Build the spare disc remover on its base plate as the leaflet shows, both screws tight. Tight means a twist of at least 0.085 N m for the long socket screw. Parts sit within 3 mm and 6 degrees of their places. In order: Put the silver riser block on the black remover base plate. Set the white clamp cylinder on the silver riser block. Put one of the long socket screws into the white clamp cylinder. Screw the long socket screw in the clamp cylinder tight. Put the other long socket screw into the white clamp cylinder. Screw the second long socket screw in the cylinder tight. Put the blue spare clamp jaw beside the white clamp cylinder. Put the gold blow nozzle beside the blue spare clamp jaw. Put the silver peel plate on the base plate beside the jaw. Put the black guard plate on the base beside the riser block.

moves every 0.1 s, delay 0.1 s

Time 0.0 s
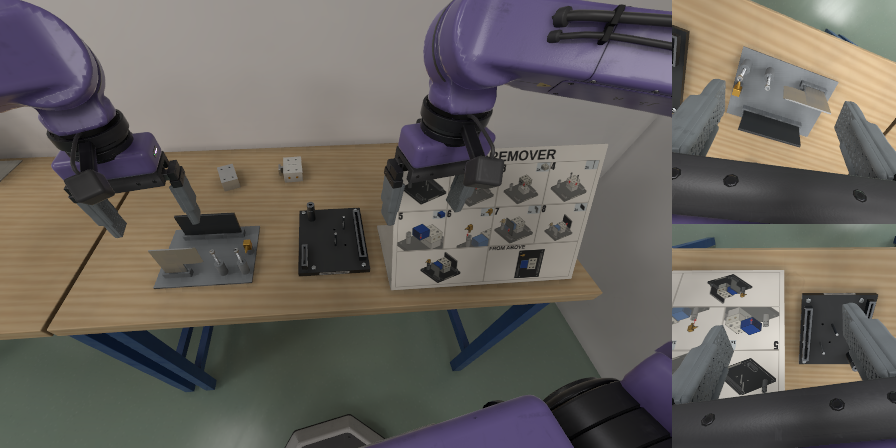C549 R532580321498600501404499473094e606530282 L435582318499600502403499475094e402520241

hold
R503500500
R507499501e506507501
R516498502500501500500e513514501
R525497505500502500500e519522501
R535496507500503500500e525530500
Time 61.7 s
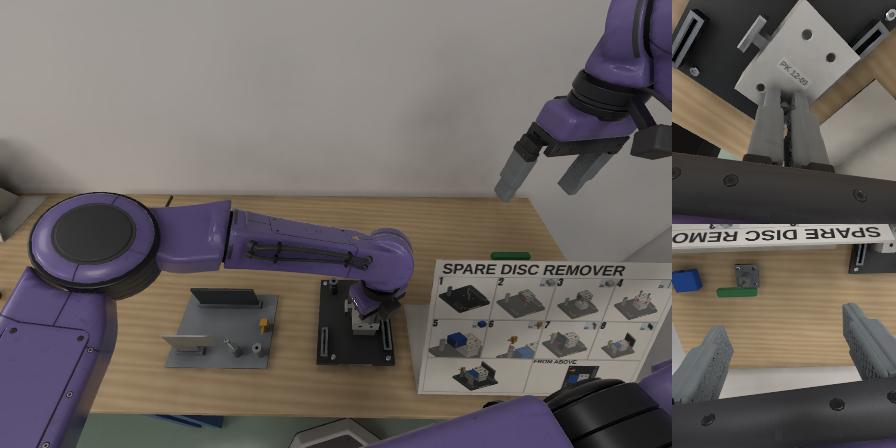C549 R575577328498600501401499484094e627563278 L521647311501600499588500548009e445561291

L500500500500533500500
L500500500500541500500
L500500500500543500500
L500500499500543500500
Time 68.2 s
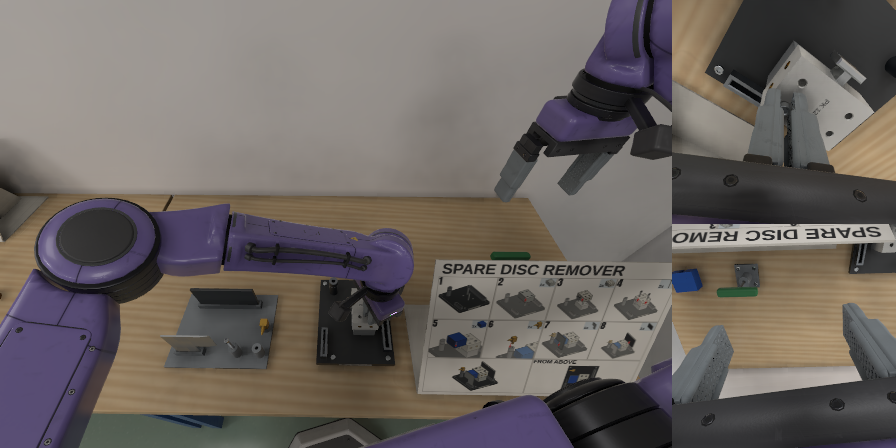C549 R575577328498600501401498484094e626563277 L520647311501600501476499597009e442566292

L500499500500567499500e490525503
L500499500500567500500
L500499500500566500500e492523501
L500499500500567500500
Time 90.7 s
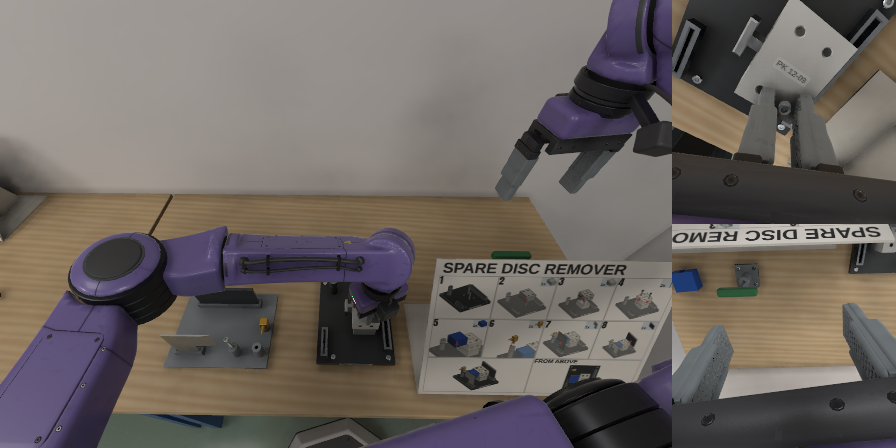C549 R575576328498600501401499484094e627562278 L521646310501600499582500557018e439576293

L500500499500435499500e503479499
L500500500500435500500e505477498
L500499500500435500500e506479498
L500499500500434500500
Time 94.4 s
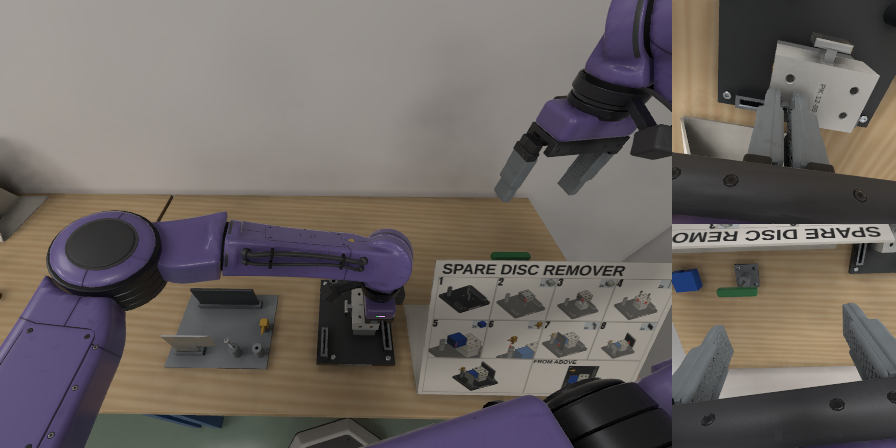C549 R575576328498600501401499484094e627563277 L520646311502600500518499598009e440572293

L500499499500566500500
L500499500500565500500e494525500
L500500500500565500500
L500500500500565500500e497524499
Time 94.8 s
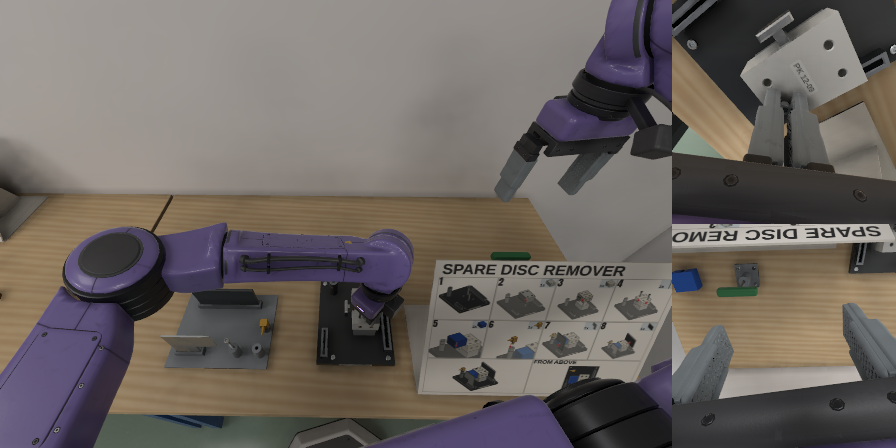C549 R575577328498600501401499484094e627563277 L520647310501600499582499558009e439580293

L500500500500565500500
L499500499500565500500e497524498
L499500499500562500500
L499500499500544500500
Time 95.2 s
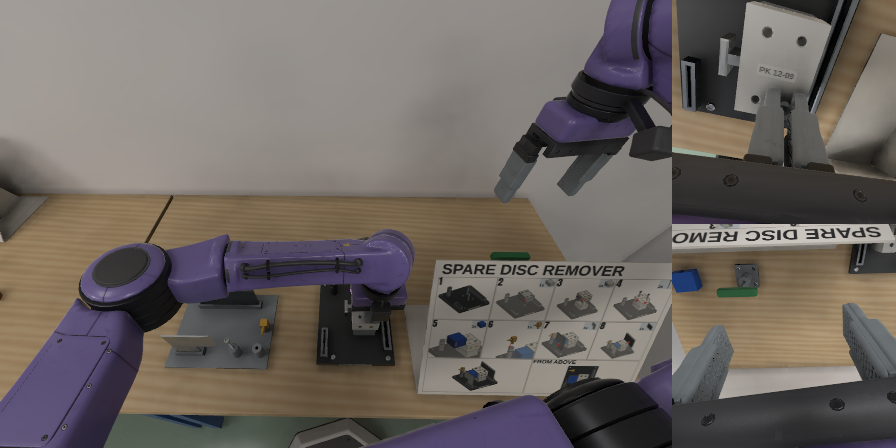C549 R575577328498600501401499484094e627563278 L521647310500600498600500495009e438585293

L499500499500523500500
hold
hold
L499500499499500500500
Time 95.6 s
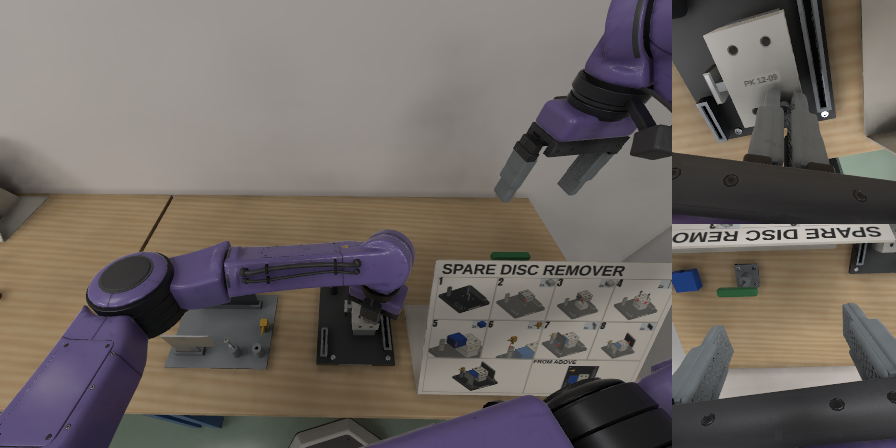C549 R575577328498600501401499484094e627563278 L521647310500600499590500457009e438588292

hold
hold
L499500499500499500509
hold
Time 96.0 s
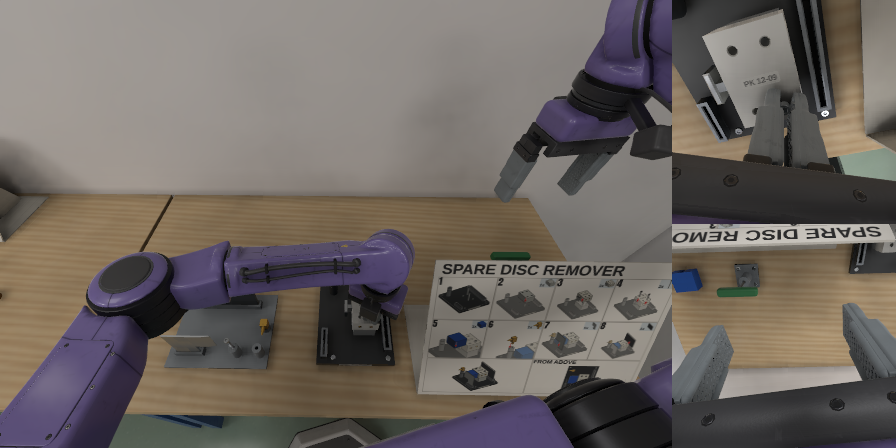C549 R575577328498600501401499484094e627563277 L521647310500600498590499456009e438588292

hold
hold
L500500500500499500500
L500500501500494500500
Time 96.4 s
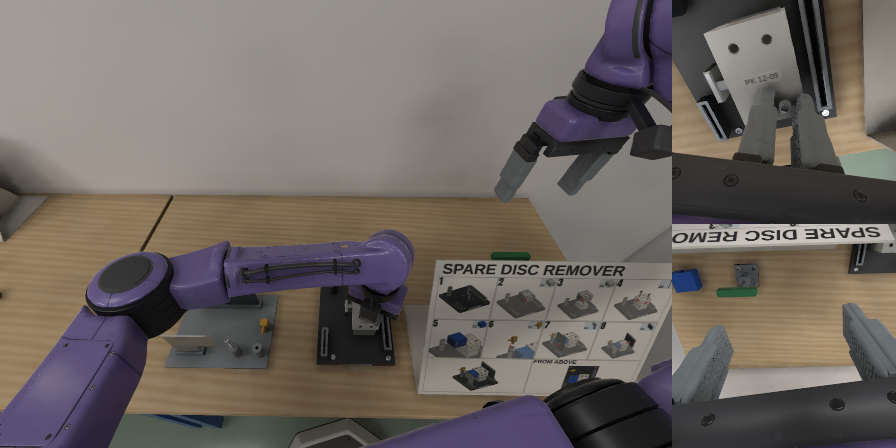C549 R575577328498600501401499484094e627563278 L521647310500600498590499457018e438588292

L500499501500486500500e499499500
L500499500500469500500
L500499499500453500500e502486502
L500500499500442500500
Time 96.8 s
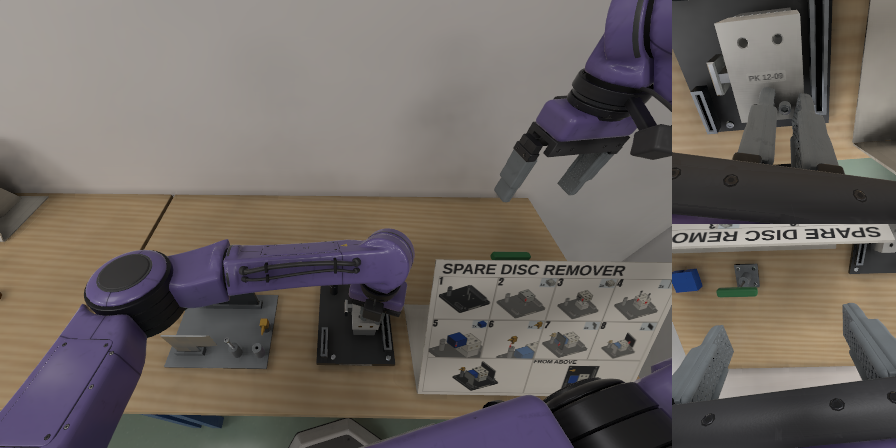C549 R575577328498600501401499484094e627563278 L521647310500600498597499477018e438588292

L500500499500438500500e503479502
L500499500500437500500e504481501
L501499500500437500500
L500499500500436500500e504480500
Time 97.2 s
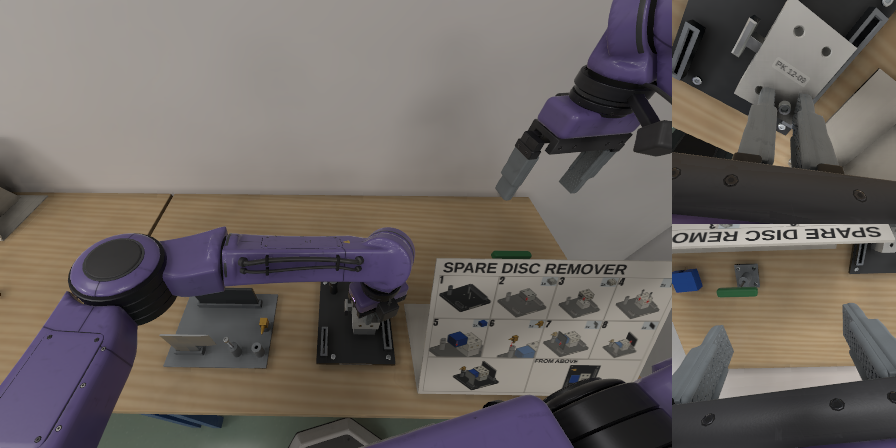C549 R575576328498600501401499484094e627562278 L520646310501600499583500555018e439579293

L500501500500436500500
L500500500500436500500e504480499
L499500501500437500500
L500499501500437500500e506480498
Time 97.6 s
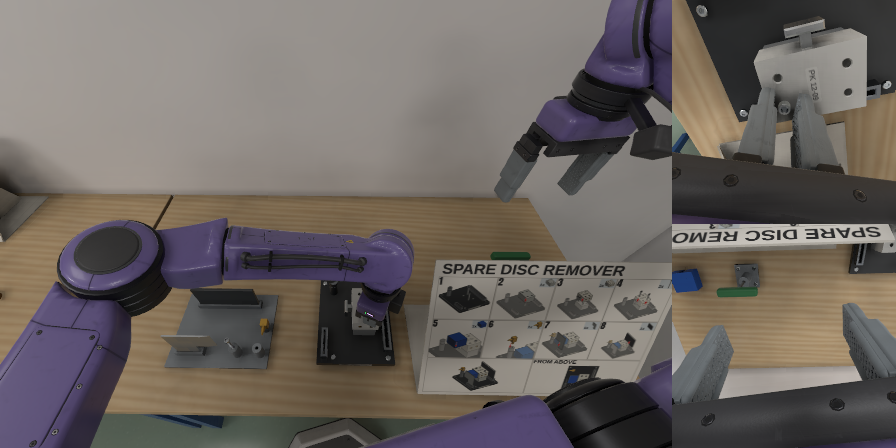C549 R575577328498600501401499484094e627563278 L520647311502600500523499597018e441572293

L500499500500437500500
L500500499500436500500e507477496
L500500499500436500500
L499500499500436500500e508478495
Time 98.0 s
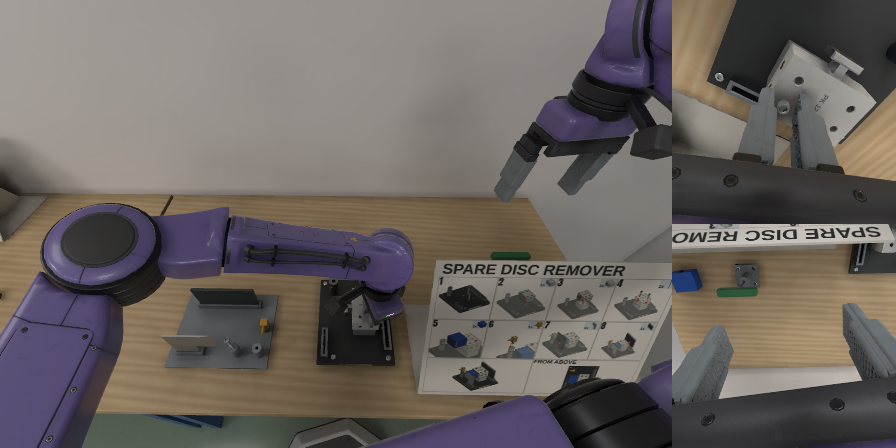C549 R575577328498600501401499484094e627563278 L520647311501600501459499591018e443566292

L499500500500437500500
L499499500500437500500e509478493
L499499499500437500500
L500499499500437500500e513477491
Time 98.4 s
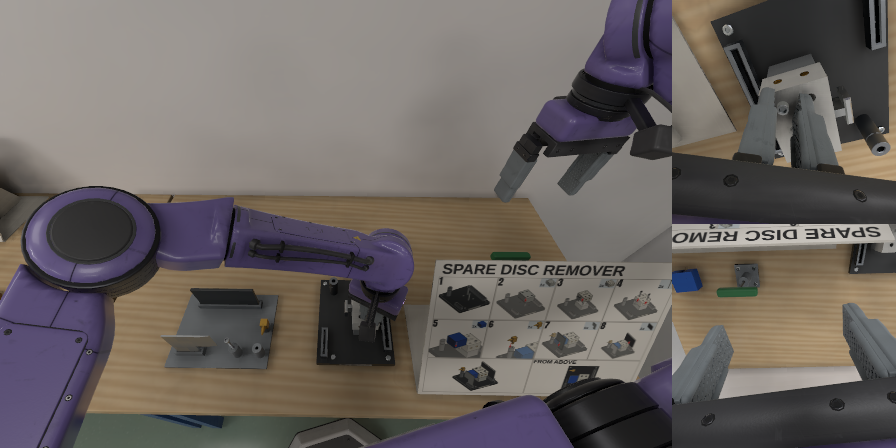C549 R575577328498600501401499484094e627563278 L519647310499600502405499531018e447556289

L500500500500440500500
L500500500500457500500
hold
hold
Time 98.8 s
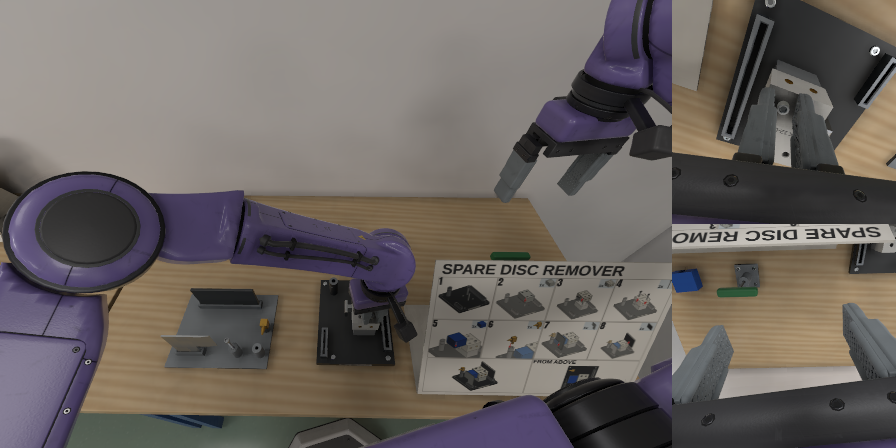C549 R575577328498600501401499484094e627563278 L519647310498600501403499476018e451550287

L500500500500499500496
hold
L500500500500500500496
hold
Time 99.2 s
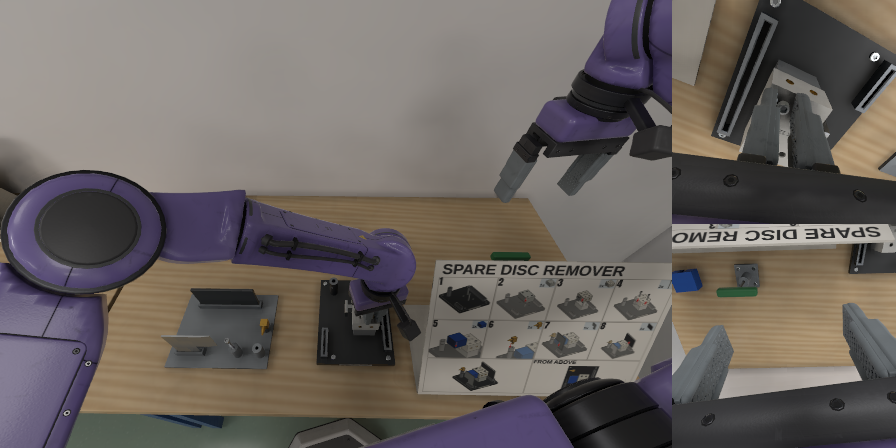C549 R575577328498600501401499484094e627563278 L520647310498600501403499475010e452550287

L499500500500500500497
hold
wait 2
L499499500500522500500e491510505
L500499500500543500500
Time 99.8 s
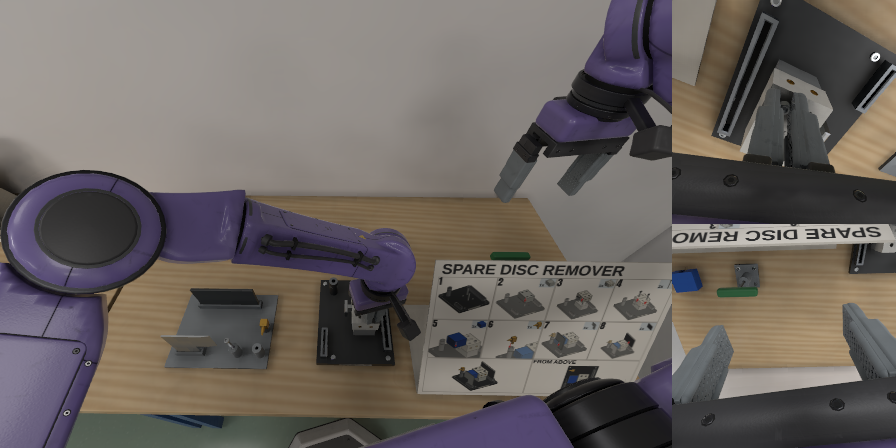C549 R575577328498600501401499484094e627563278 L519647310498600501403499475009e451550287

L500500500500561499500e483524511
L500500500500564499500
L500500499500565499500e485525509
L500500499500565500500e487527508
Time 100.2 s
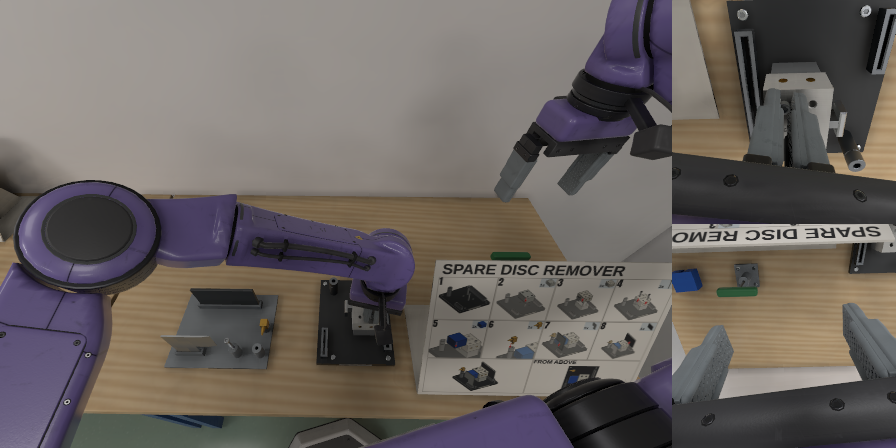C549 R575577328498600501401499484094e627563277 L520647310500600502408499540009e446558290

L500500499500565500500
L500500499500565500500e489526506
L499500499500565500500
L499500499500566500500e491525504
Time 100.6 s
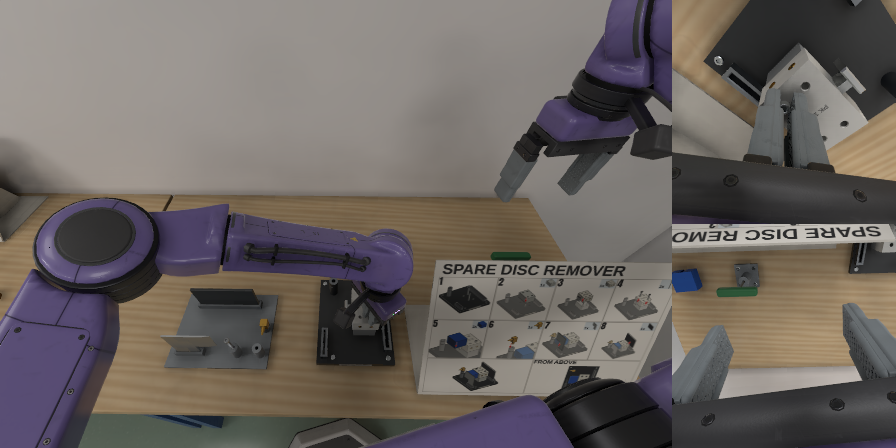C549 R575577328498600501401499484094e627563277 L520647310501600502462499592009e442566292

L499500499500565500500
L499500500499565500500e492525502
L499500500500565500500
L499500500500565500500e495524502
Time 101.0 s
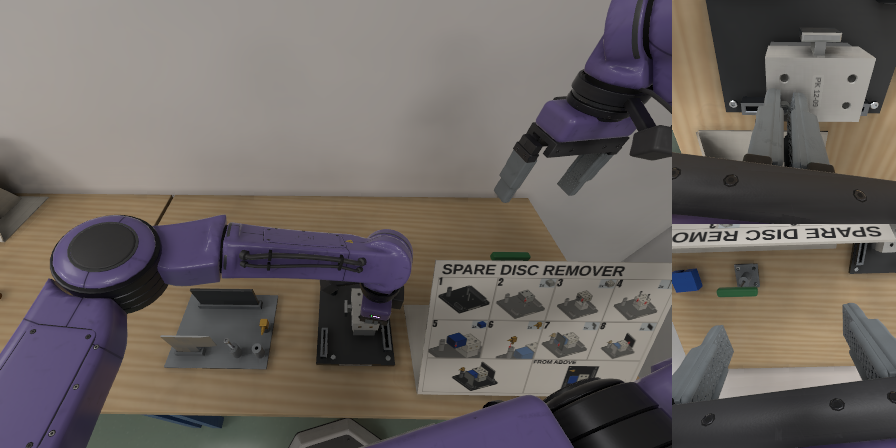C549 R575577328498600501401499484094e627563277 L520647310502600500537499593009e439574293

L500500499500566500500e495523500
L500500499500565500500
L500500499500565500500e498523499
L500500499500565500500
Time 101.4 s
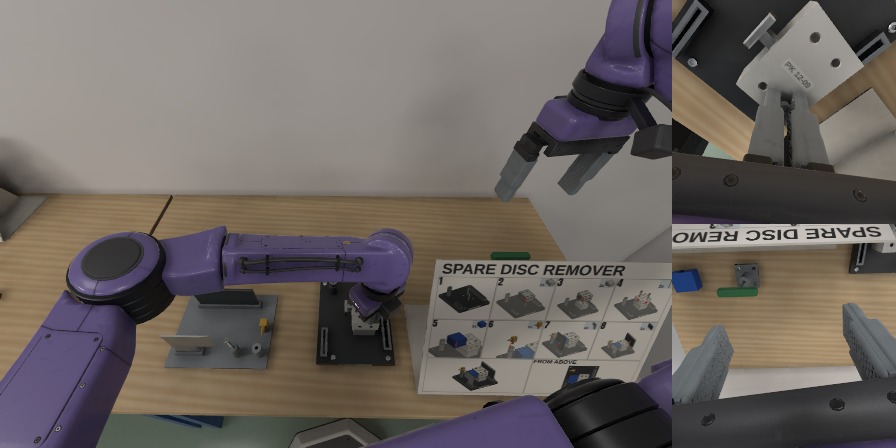C549 R575577328498600501401499484094e627563277 L520647310501600499591499541009e438581293

L500500499500565500500e499523498
L500500499500562500500
L500500499500544500500e500517498
L500500499500524500500
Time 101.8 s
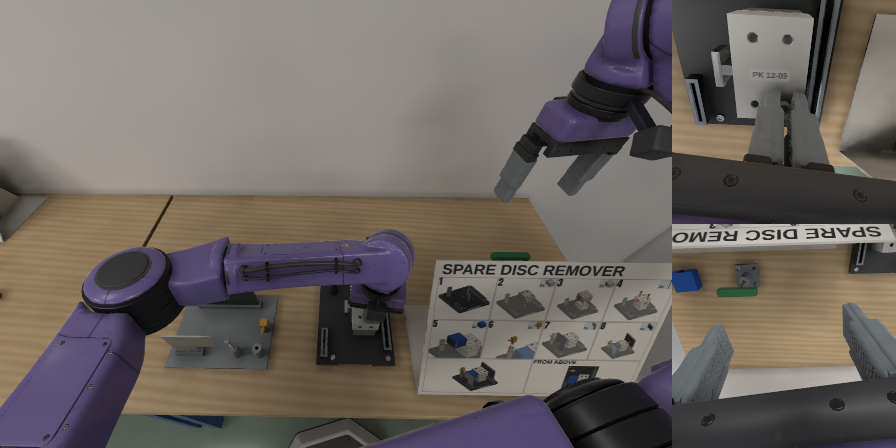C549 R575577328498600501401499484094e627563277 L521647310500600498595500468009e438588292

hold
hold
hold
L499500499499499500509
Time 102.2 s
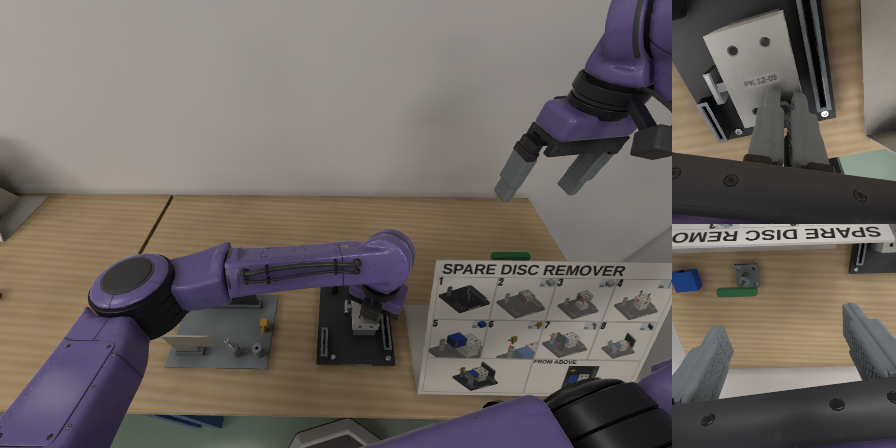C549 R575577328498600501401499484094e627563277 L521647310500600499590500457009e438589292

hold
hold
L500499500500500500500
L500499500500499500500
L500500500500494500500
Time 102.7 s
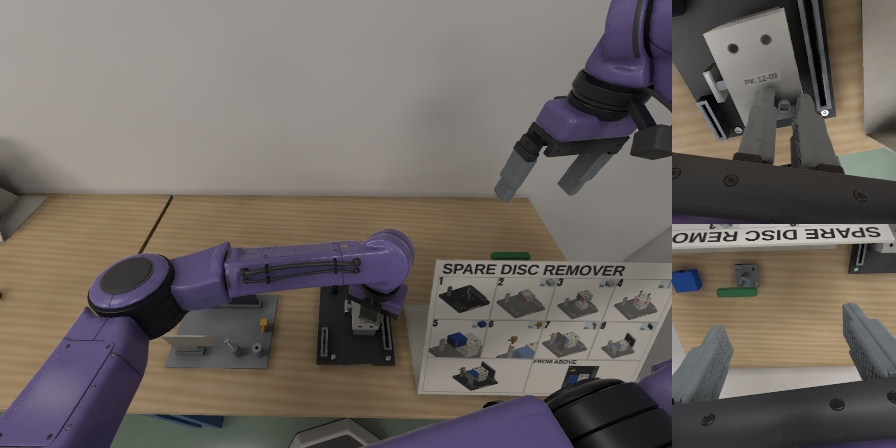C549 R575577328498600501401499484094e627563278 L521647310500600498590499457018e438589292

L500501499500486500500
L499501499500470500500e499492501
L499500499501454500500
L499499500501442500500e501482502
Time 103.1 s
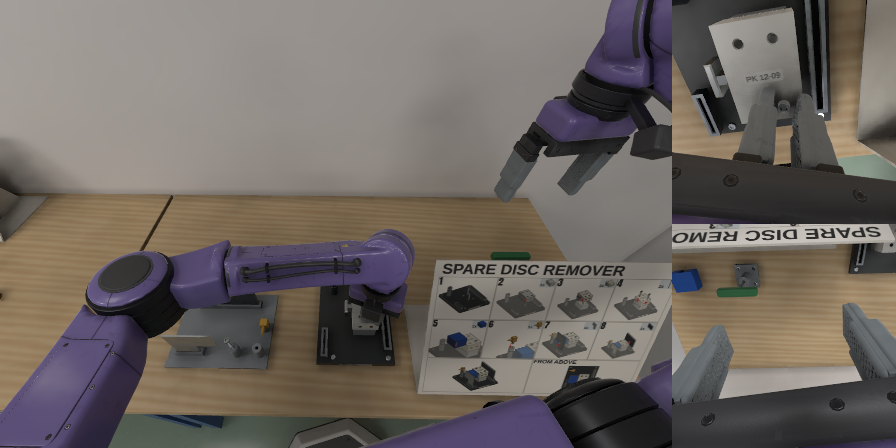C549 R575577328498600501401499484094e627563278 L521647310500600498596499470018e438588292

L500499500500437500500
L501499500500436500500e502481501
L501500500500436500500
L500500500500437500500e503480500
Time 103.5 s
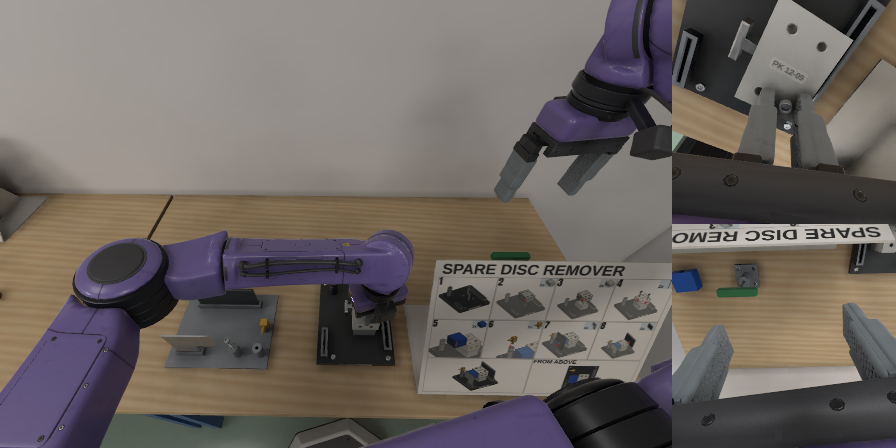C549 R575577328498600501401499484094e627563278 L520647310501600499588499548018e439579293

L500500500500437500500
L500500500500437500500e504480499
L500500500500436500500
L499500500500436500500e505480498
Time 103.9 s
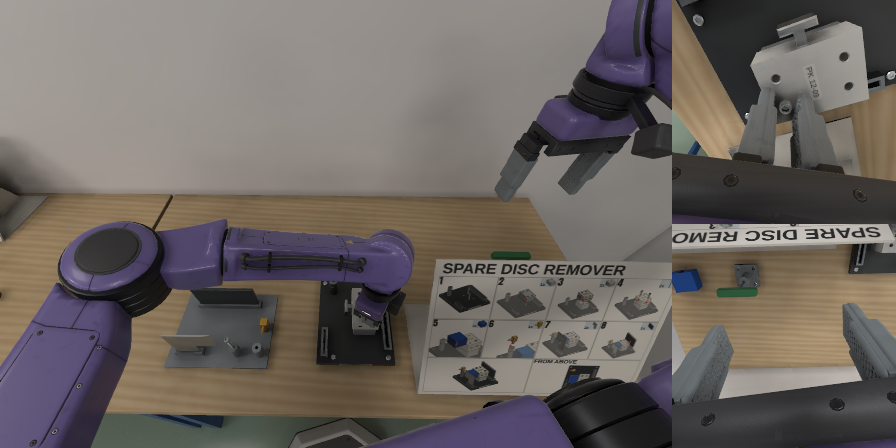C549 R575576328498600501401499484094e627563278 L520647310502600500541499591018e440573293

L499500500500436500500
L499500500500437500500e507480497
L500500500500437500500
L500499500500437499500e509477495
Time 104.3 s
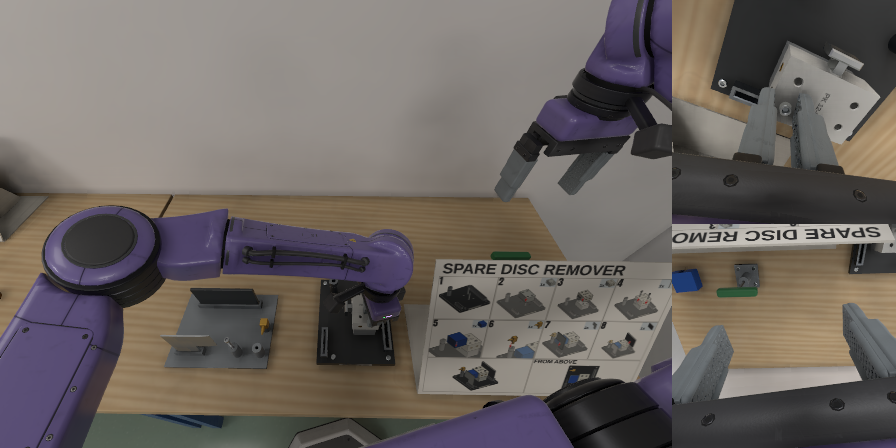C549 R575577328498600501401499484094e627563278 L520647310501600502459499591018e443564292

L500499501500436499500e510477494
L500500500500436500500
L499500501500436500500e512479493
L500500500500437500500
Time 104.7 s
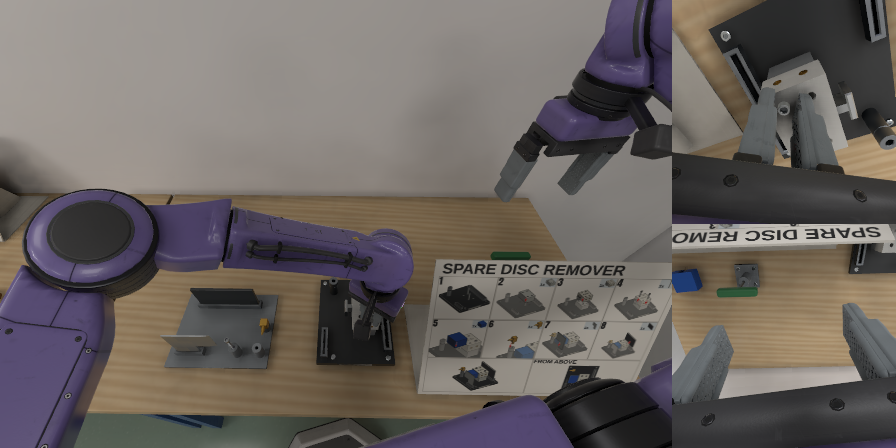C549 R575576328498600501401499484094e627563278 L519647310500600502408499539018e447556289

L500500500500440500500
L500500500500458500500e511485493
L500500500500477500500
hold
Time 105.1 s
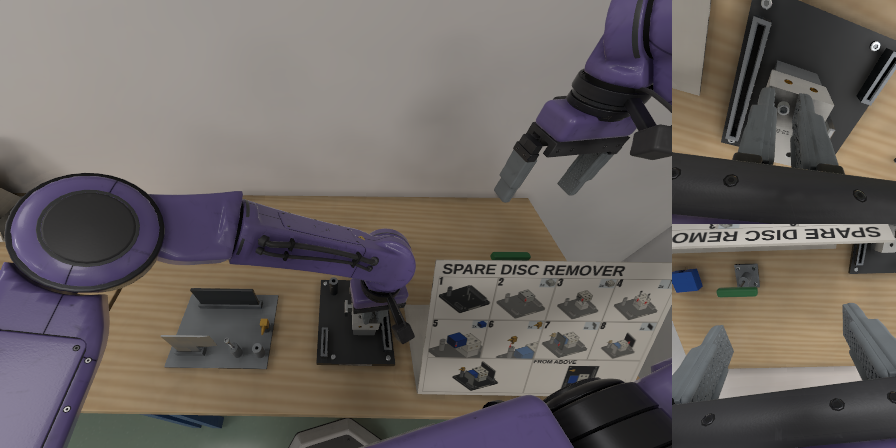C549 R575577328498600501401499484094e627563278 L519647310498600502403499477018e451551287

L500500500500499500496
hold
L500500500500501500496
hold
